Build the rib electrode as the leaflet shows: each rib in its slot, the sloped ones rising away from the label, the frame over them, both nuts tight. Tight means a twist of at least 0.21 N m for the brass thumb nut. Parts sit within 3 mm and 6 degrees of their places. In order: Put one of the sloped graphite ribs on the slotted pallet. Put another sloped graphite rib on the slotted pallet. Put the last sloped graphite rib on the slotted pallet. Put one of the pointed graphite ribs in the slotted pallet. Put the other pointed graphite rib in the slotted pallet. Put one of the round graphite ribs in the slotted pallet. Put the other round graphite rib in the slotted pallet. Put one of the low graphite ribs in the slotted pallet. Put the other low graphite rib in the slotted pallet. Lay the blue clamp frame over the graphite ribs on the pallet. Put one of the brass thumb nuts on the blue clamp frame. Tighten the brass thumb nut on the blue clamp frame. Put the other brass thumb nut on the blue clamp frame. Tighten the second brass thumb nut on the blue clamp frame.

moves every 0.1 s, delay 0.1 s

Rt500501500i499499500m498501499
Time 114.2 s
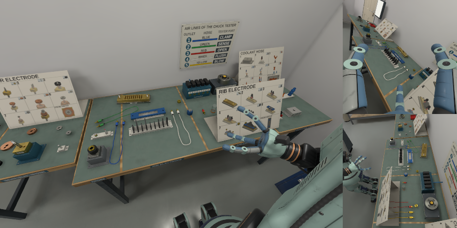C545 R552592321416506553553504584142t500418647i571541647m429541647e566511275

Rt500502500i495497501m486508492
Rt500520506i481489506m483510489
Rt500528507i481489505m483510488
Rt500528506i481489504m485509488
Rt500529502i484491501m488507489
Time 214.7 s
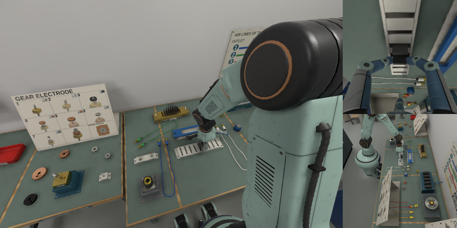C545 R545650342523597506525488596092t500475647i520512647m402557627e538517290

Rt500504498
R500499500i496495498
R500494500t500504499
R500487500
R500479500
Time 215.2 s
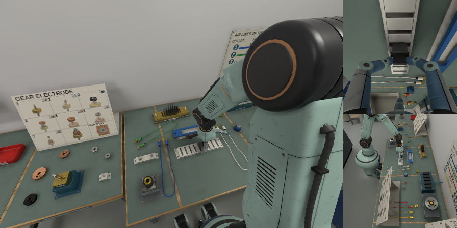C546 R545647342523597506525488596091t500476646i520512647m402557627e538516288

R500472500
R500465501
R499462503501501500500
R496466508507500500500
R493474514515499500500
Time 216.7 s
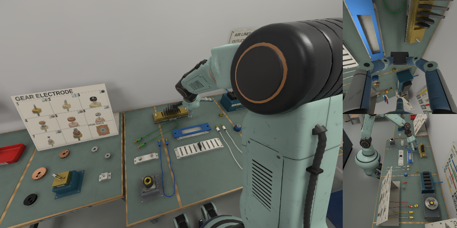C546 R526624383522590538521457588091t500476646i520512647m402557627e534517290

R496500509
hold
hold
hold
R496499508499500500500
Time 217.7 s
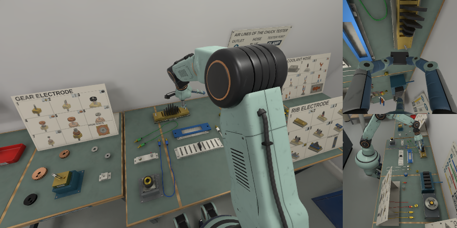C546 R517625400522594526520469593091t500476646i520512647m402557627e528532308

R489514520496500500500
R493523512498499501500
R497528506
R499529502500500500500
R500523500
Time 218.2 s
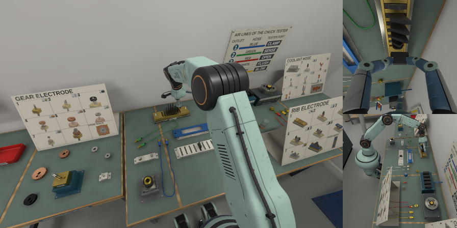C545 R513635407522595522520474594091t500476646i520512647m402557627e525542316

R500515500
R501507499
R500502500
hold
R500500500
hold
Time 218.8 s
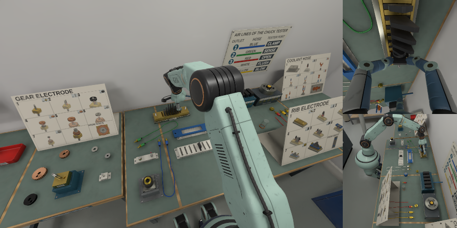C545 R513641407522595522520474594091t500476646i520512647m402557627e524545318

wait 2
R501502500
R501504499
R500504499
R500503500
R500503500499500500500
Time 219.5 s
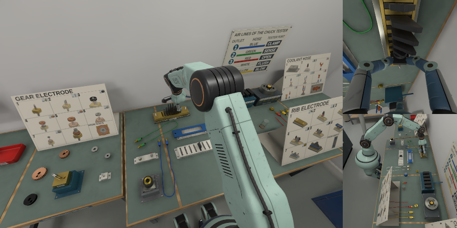C545 R514642406522595522520474594091t500476646i520512647m402557627e524545318

R500502499498500500500
R500501499497500499500
R500501500496500498500
R500503502494500498500
R499505503493500498500
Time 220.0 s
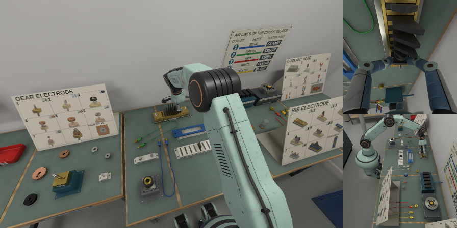C545 R514643406524596517519479596091t500476646i520512647m402557627e523549321

R499506503494500498500
R500505502496500499500
R500504501
R500504501
hold
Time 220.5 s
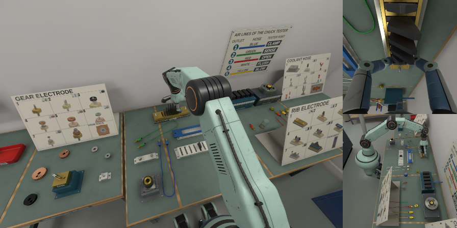C545 R513645407526596509519486597091t500476646i520512647m402557627e522555324

hold
hold
Rt500495499i503502499
Rt500496498
Rt500496498i503502499
Rt500494500i504503500
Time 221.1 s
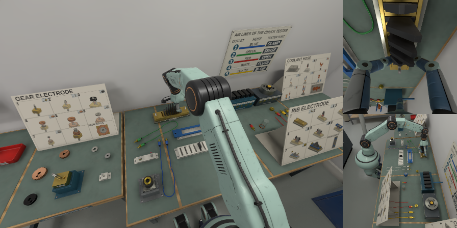C545 R513646407526596509519486597095t500473645i522514646m402557627e522555324

Rt500495502i505503501
Rt500497502i504502501
hold
hold
Ri501500500
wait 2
R500491500
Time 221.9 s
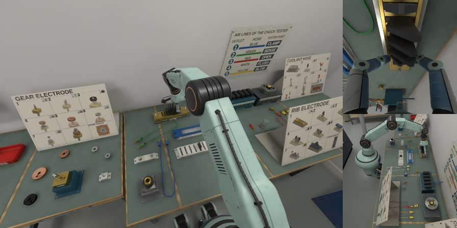C545 R513646407526596509519486597102t500468646i527516647m402557627e522555324

R500480500
R501469498501500500500
R502465494503501501500
R506469484510501502500
R511479472516501503500
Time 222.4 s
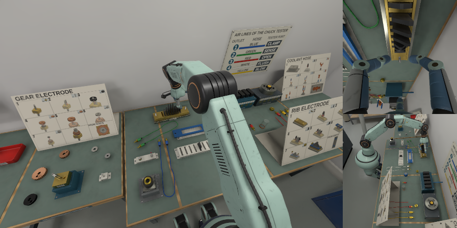C546 R514634406525596511520483597102t500468646i527516647m402557627e524548320

R515488460519501504500
R517496453519500505500
R518500449517500504500
R519501447514501503500
R518502447505501502500
